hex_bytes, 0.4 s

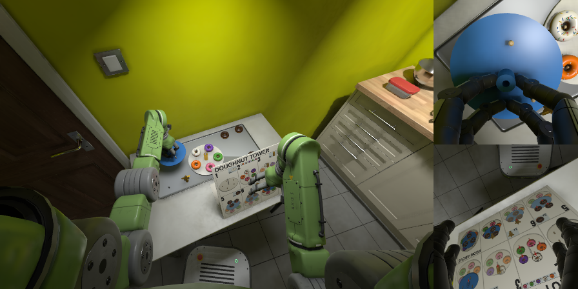R 199 598 227, 0 100 0, -100 0 8, 126, tips 18 -74 147, 18 74 147, -18 74 147, -18 -74 147. L -249 754 479, -1 100 0, 98 1 -20, 19, tips 18 17 147, 18 -17 147, -18 -7 144, -18 8 145. Base. Camera 879, 0 81 58, 100 0 0

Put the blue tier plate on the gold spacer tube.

80080080080080080000080080080080080080080080080080080080087A97C74D80F7EF8E5F8480082180D7FA7C58098007D280E80082D80F800800800
